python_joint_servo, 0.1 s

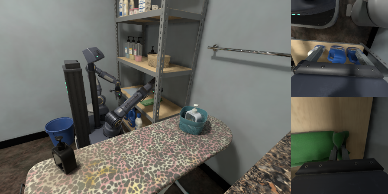R joints -19 66 24 27 -44 89 118, 666 -4 557, 18 0 -98, 98 0 18, 13. L joints -20 -6 -21 132 -27 57 15, 281 262 487, 0 0 -100, 0 100 0, 110. Torso joints 19. Camera -237 -1126 1197, 50 77 -41, 85 -53 4
right.servo_j([-0.335, 1.159, 0.411, 0.470, -0.768, 1.552, 2.058])
right.gripper.move(0.013)
left.servo_j([-0.351, -0.105, -0.365, 2.295, -0.469, 0.993, 0.257])
left.gripper.move(0.110)
torso.move(0.019)

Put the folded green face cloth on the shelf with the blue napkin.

right.servo_j([-0.335, 1.170, 0.409, 0.460, -0.767, 1.558, 2.055])
right.gripper.move(0.008)
